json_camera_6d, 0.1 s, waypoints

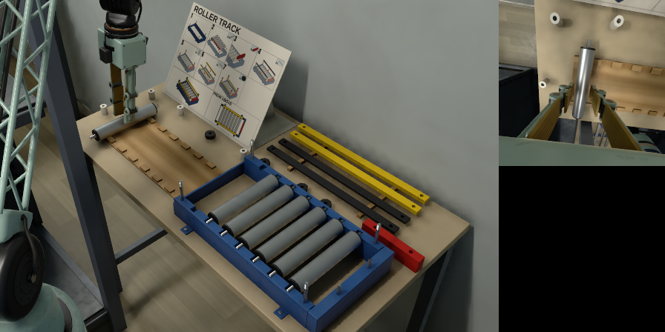R -365 -161 1609, -10 81 57, 68 48 -56, 43. Camera 990, 0 -76 -65
{"arm": {"position": [-0.365, -0.161, 1.609], "rotation": [0.724, -0.333, 0.604, 0.682, 0.475, -0.556], "gripper": 0.043}}

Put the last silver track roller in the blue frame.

{"arm": {"position": [-0.365, -0.149, 1.620], "rotation": [0.725, -0.335, 0.601, 0.681, 0.477, -0.555], "gripper": 0.042}}
